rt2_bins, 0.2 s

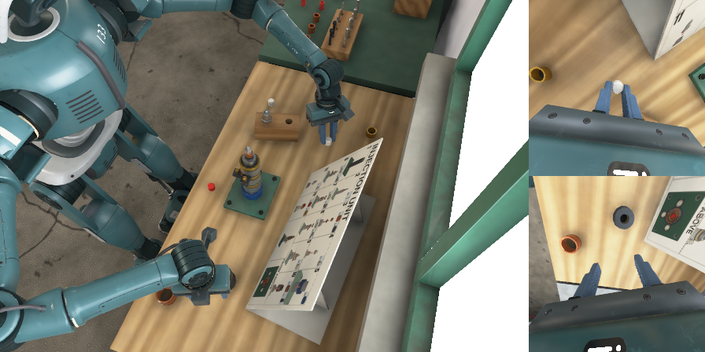R 461 -267 126, 0 0 -100, 91 41 0, 60. L 576 271 60, 16 -20 -97, -78 -62 0, 19. Base. Camera 682 -443 1032, -20 47 -86, 93 36 -2

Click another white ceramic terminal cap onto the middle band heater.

0 128 128 128 128 128 128 116 113 113 158 128 128 138 255 128 128 128
